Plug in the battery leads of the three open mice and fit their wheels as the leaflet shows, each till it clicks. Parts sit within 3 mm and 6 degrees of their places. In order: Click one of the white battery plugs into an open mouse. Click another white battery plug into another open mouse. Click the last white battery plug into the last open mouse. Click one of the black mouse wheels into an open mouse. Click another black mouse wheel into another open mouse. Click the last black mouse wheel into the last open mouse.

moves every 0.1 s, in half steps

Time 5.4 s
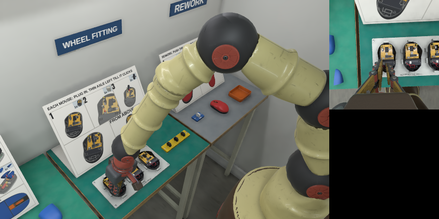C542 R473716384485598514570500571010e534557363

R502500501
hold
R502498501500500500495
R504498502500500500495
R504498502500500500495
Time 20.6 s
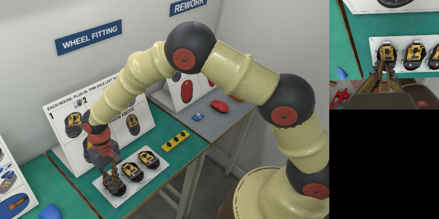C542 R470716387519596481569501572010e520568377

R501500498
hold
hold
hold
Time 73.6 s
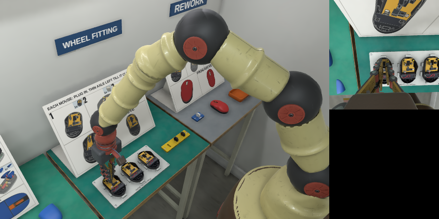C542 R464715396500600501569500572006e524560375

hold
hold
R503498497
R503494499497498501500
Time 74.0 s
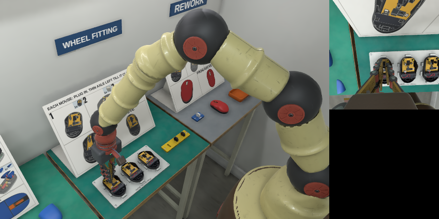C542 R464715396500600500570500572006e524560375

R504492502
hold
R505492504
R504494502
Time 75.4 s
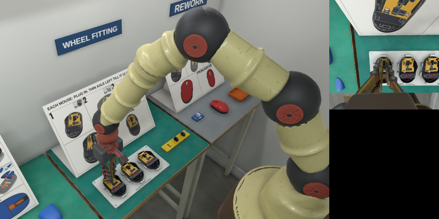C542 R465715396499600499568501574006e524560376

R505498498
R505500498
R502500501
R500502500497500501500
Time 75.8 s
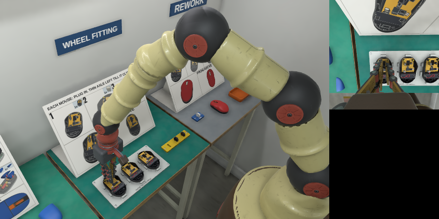C542 R465715396499600499568501574006e524560376

R498504499497498501500
R499504497501498498500
R500504496503498497500
R498504495
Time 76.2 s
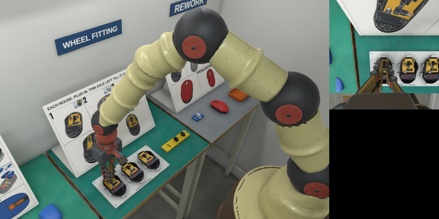C542 R464716395500600499567501574006e523561376

R498498495
R498498495499500502500
hold
R503498499
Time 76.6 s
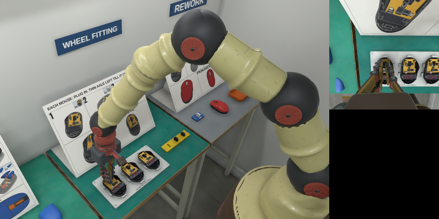C542 R464716395500600500567500575006e523561375

R504496502497502503500
R504496502497506503500
R504496502499508502500
hold
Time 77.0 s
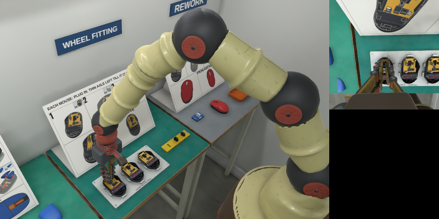C542 R464715395499600498569502573006e523560376

R504496502500502500500
hold
hold
hold
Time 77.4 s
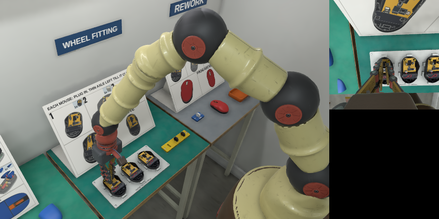C542 R464715395499600498569502572006e524560376

hold
hold
R503496499
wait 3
R504496502500500500514
R504496502500500500507
hold
hold
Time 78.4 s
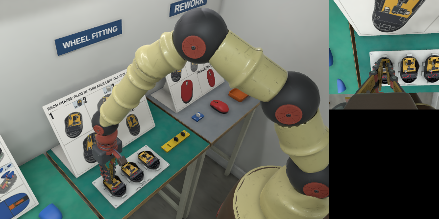C542 R464715395499600499569502572013e524560376

hold
hold
hold
hold
R504486502500502500505
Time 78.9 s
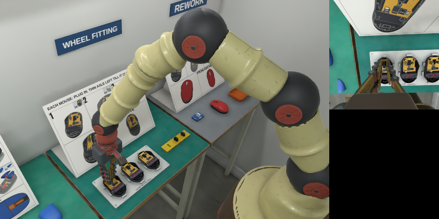C542 R464715395499600499569502572013e524560376

R505466504
R517458516503522499500
R540470534503554499500
R561488546501582498500
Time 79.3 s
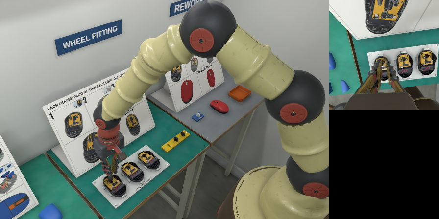C542 R468710398500600500580500559016e528556376

R566494555500592500500
R567496558500592500500
R565494557500592500500
R567494558500592500500
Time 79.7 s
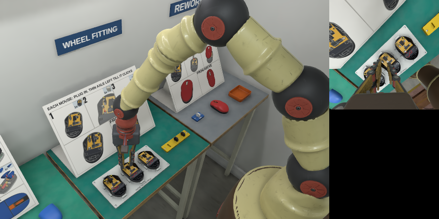C542 R480709410499600500600501500018e534553383

R567494558500592500500
R569496558500592500500
R569496558501592498500
R570494561501592498500
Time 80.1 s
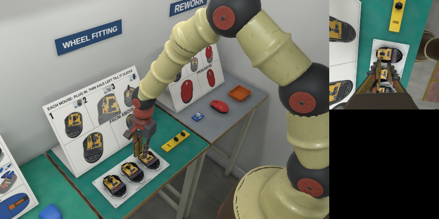C542 R494709422499600500580501440018e542551390

R570496561501592498500
R573498560501592498500
R574502558501592498500
R573502560503590499500
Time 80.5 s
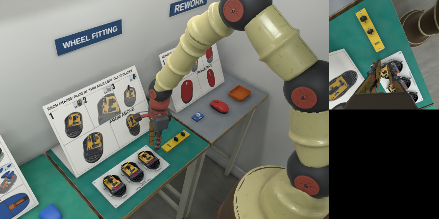C542 R508709434500600500528500404018e549550397

R572502562503590499500
R571500563503592499500
R571502563500592500500
R564508556500588500500
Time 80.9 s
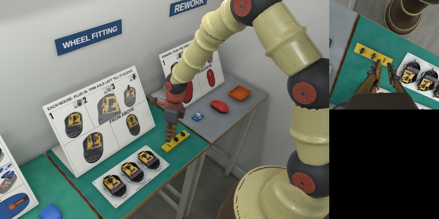C542 R523710447499600500465500406018e557550404

R552518543501582498500
R533518526501562498500
hold
R504500502503508499500
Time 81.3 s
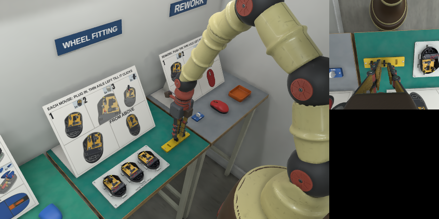C542 R531713454500600500429500429018e560553410

hold
hold
R498504499
R498510499500498500500
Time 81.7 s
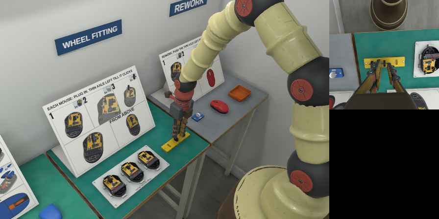C542 R530714454500600501429501429018e560553409

R499516497
R501514498500498500500
hold
hold
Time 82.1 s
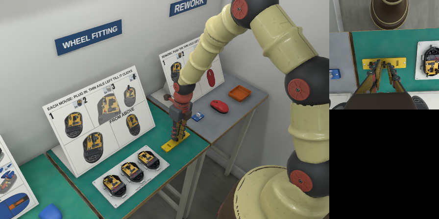C542 R530717454501600500430501428018e559556411

R502496496
hold
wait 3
R499498497
hold
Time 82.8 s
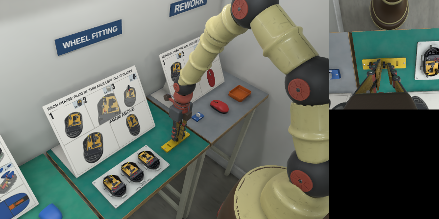C542 R530717453500600500430501428018e559556411

hold
R499496497
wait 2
R501496498500500500482
hold
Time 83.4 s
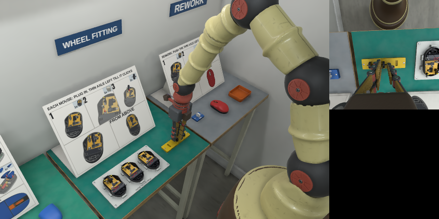C542 R530717453501600500430501428018e558556411

hold
hold
hold
hold
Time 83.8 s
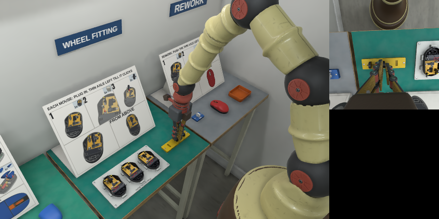C542 R530717453501600500430501428007e558556411

hold
hold
R502486496
R502464496
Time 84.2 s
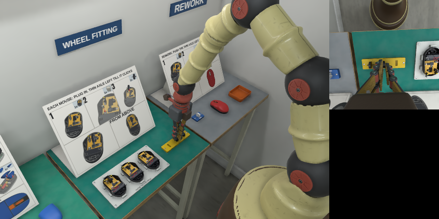C542 R530716453501600500430501428006e559555411

R493454491502484501500
R476460479502454501500
R460478466500428500500
R449490460498412499500
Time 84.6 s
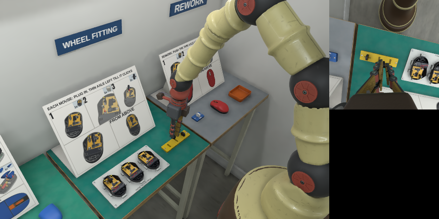C542 R524709449500600501458501409006e559550405

R448496457498406499500
R449496456500404500500
R449494456499406502500
R452494454499406502500
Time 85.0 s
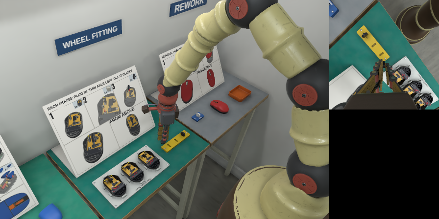C542 R513709440500600501523501403006e553550400

R453496455499406502500
R451498456499404502500
R449498456498404499500
R448496453498404499500
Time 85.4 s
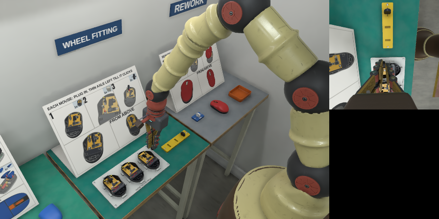C542 R502709431500600501578500438006e547551395

R449496451499406502500
R448496453499406502500
R448498453499404502500
R447498455498404499500
